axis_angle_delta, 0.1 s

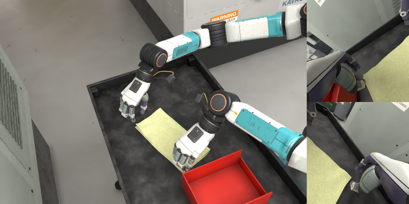R 725 -219 900, 9 5 -99, 90 43 10, 34, tips 15 23 122, 21 72 123, 4 72 123, -13 73 120, -28 74 108. L 645 9 902, 11 2 -99, -97 -23 -11, 34, tips 15 -23 122, 21 -72 123, 4 -72 123, -13 -72 119, -28 -74 108. Camera 853 438 1698, -19 -64 -74, -93 36 -8

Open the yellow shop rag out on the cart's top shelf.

right position: 0.4 -0.4 2.4; rotation: -0.42 -0.80 0.44 0.1; gripper: 3.5; thumb: 0.0 -0.1 0.0; index: 0.0 0.0 0.0; middle: 0.0 0.0 0.0; ring: 0.0 0.0 0.0; little: 0.0 0.0 0.0
left position: 0.0 0.6 2.4; rotation: 0.18 0.84 -0.51 0.1; gripper: 3.5; thumb: 0.0 0.0 0.0; index: 0.0 0.0 0.1; middle: 0.0 0.0 -0.1; ring: 0.0 0.1 0.0; little: 0.0 0.0 -0.1
